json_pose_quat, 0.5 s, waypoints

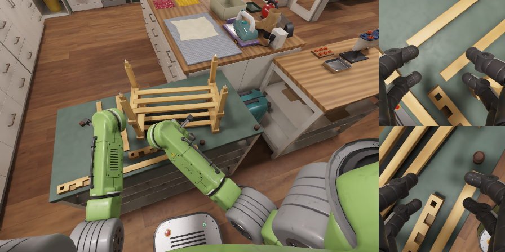R 481 -56 158, 49 -28 -83, -76 -59 -25, 53, tips 18 -35 146, 18 34 146, -18 35 146, -18 -35 147. L 513 266 158, 34 38 -86, 85 -52 11, 54, tips 18 35 147, 18 -35 146, -18 -34 147, -18 35 147. Base. Camera 101 -13 792, 54 -10 -84, -19 -98 0
{"right": {"position": [0.481, -0.056, 0.158], "rotation": [0.008, 0.843, -0.450, 0.295], "gripper": 0.053, "thumb": [0.018, -0.035, 0.146], "index": [0.018, 0.034, 0.146], "middle": [-0.018, 0.035, 0.146], "ring": [-0.018, -0.035, 0.147]}, "left": {"position": [0.513, 0.266, 0.158], "rotation": [0.083, -0.835, -0.482, -0.253], "gripper": 0.054, "thumb": [0.018, 0.035, 0.147], "index": [0.018, -0.035, 0.146], "middle": [-0.018, -0.034, 0.147], "ring": [-0.018, 0.035, 0.147]}, "base": [0.000, 0.000, 0.000]}

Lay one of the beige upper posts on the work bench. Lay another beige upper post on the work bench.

{"right": {"position": [0.484, -0.154, 0.225], "rotation": [0.047, 0.813, -0.289, 0.503], "gripper": 0.054, "index": [0.018, 0.035, 0.146]}, "left": {"position": [0.511, 0.203, 0.223], "rotation": [0.053, -0.833, -0.283, -0.473], "index": [0.018, -0.035, 0.147], "middle": [-0.018, -0.035, 0.147]}}
